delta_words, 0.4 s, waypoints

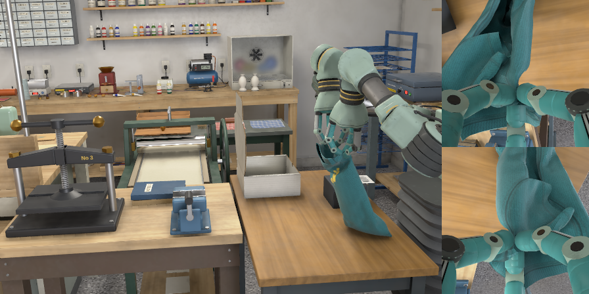R 302 369 1308, 3 97 -24, -15 -24 -96, 2, tips 0 -10 143, 8 4 142, -7 3 142. L 313 365 1214, -3 97 24, 37 23 -90, 2, tips 0 10 143, 7 -4 142, -9 -4 143. Base. Camera 622, -1 27 96, 100 3 0

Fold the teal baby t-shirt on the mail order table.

R right 15 up 45 away 17 cw 2 open 15t500520488i475487480m524487481 L right 14 up 45 away 17 cw 1 open 15t500480487i476514480m527514478
